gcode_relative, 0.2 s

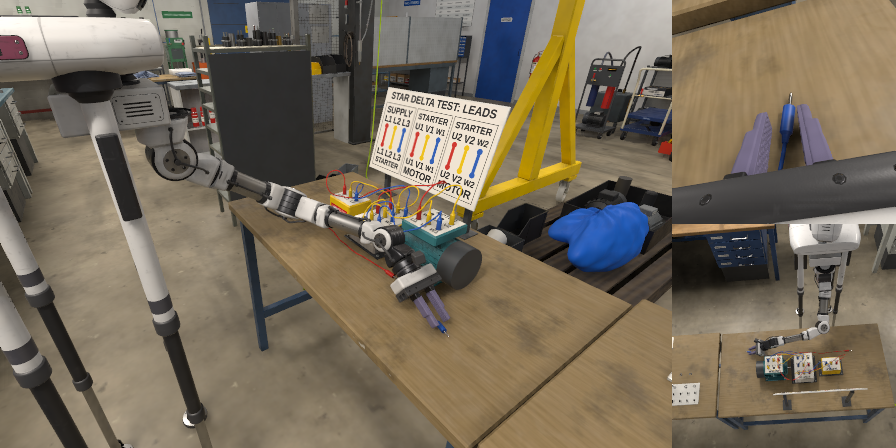R 640 -565 22, 1 -83 -56, -100 0 0, 27. Base. Camera 96 -963 610, 49 74 -47, 83 -55 -1

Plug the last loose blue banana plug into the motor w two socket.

G91 G1 X0.6 Y0.0 Z-2.1
